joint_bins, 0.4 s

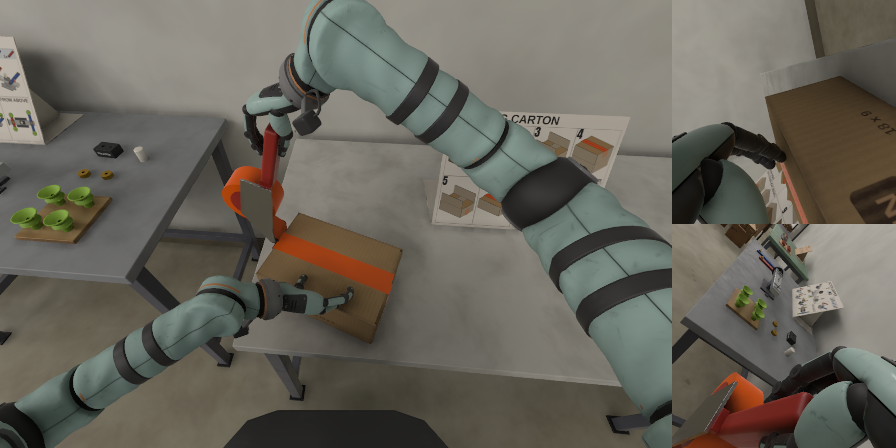R joints 83 22 -42 88 94 -90 34, 497 102 355, 10 9 -99, 41 90 13, 16, tips 8 24 104, 21 51 105, 5 54 105. L joints 19 39 -42 124 61 -43 -66, 385 22 114, 74 -36 -56, 39 92 -7, 81, tips 11 6 103, 18 -85 105, 3 -90 105. Torso joints 277. Base. Head 0 45. Camera 120 0 620, 64 0 -77, 0 -100 0

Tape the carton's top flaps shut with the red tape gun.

107 142 140 163 119 134 134 1 130 128 128 128 130 130 128 128 127 128 128 128 128 128 128 128 209 128 128 128 127 128 128 128 128 128 128 128 128 128 128 128
